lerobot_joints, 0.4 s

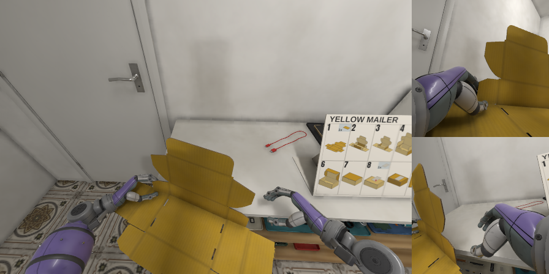R joints 0 33 6 120 77 -36 0, 398 -173 837, 18 73 -66, 97 -2 25, 47, tips 15 16 124, 21 78 125, 4 78 125, -12 79 121. L joints 25 22 11 71 117 -66 -62, 462 216 780, 21 -87 -45, -83 9 -56, 18, tips 18 -33 123, 21 -66 125, 4 -65 125, -12 -61 122. Torso joints 425. Base. Camera 172 6 1314, 74 6 -66, 8 -100 0
{"right_j1.pos": 0.4, "right_j2.pos": 33.0, "right_j3.pos": 5.9, "right_j4.pos": 120.1, "right_j5.pos": 76.9, "right_j6.pos": -36.0, "right_j7.pos": 0.4, "right_grip.pos": 49, "right_thumb_x.pos": 15.1, "right_thumb_y.pos": 15.5, "right_thumb_z.pos": 124.4, "right_index_x.pos": 21.1, "right_index_y.pos": 77.8, "right_index_z.pos": 125.0, "right_middle_x.pos": 3.6, "right_middle_y.pos": 77.7, "right_middle_z.pos": 125.3, "right_ring_x.pos": -12.2, "right_ring_y.pos": 78.7, "right_ring_z.pos": 121.3, "left_j1.pos": 25.0, "left_j2.pos": 21.6, "left_j3.pos": 10.7, "left_j4.pos": 71.2, "left_j5.pos": 117.5, "left_j6.pos": -66.1, "left_j7.pos": -61.5, "left_grip.pos": 19, "left_thumb_x.pos": 18.1, "left_thumb_y.pos": -32.5, "left_thumb_z.pos": 123.0, "left_index_x.pos": 21.2, "left_index_y.pos": -66.2, "left_index_z.pos": 125.0, "left_middle_x.pos": 4.1, "left_middle_y.pos": -65.5, "left_middle_z.pos": 124.8, "left_ring_x.pos": -12.3, "left_ring_y.pos": -61.1, "left_ring_z.pos": 121.6, "t1.pos": 425.5, "forward.pos": 0.0, "left.pos": 0.0, "turn_left.pos": 0.0}

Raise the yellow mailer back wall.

{"right_j1.pos": -8.6, "right_j2.pos": 22.2, "right_j3.pos": 8.1, "right_j4.pos": 124.2, "right_j5.pos": 72.1, "right_j6.pos": -31.1, "right_j7.pos": 13.8, "right_grip.pos": 49, "right_thumb_x.pos": 15.2, "right_thumb_y.pos": 15.9, "right_thumb_z.pos": 124.4, "right_index_x.pos": 21.1, "right_index_y.pos": 77.9, "right_index_z.pos": 125.0, "right_middle_x.pos": 3.6, "right_middle_y.pos": 77.8, "right_middle_z.pos": 125.2, "right_ring_x.pos": -12.2, "right_ring_y.pos": 78.5, "right_ring_z.pos": 121.3, "left_j1.pos": 25.0, "left_j2.pos": 21.5, "left_j3.pos": 10.6, "left_j4.pos": 71.0, "left_j5.pos": 117.4, "left_j6.pos": -66.1, "left_j7.pos": -61.8, "left_grip.pos": 23, "left_thumb_x.pos": 14.8, "left_thumb_y.pos": -27.9, "left_thumb_z.pos": 123.9, "left_index_x.pos": 20.5, "left_index_y.pos": -65.9, "left_index_z.pos": 124.8, "left_middle_x.pos": 4.1, "left_middle_y.pos": -65.4, "left_middle_z.pos": 124.8, "left_ring_x.pos": -12.4, "left_ring_y.pos": -61.0, "left_ring_z.pos": 121.6, "t1.pos": 425.4, "forward.pos": -0.1, "left.pos": -0.1, "turn_left.pos": 0.0}
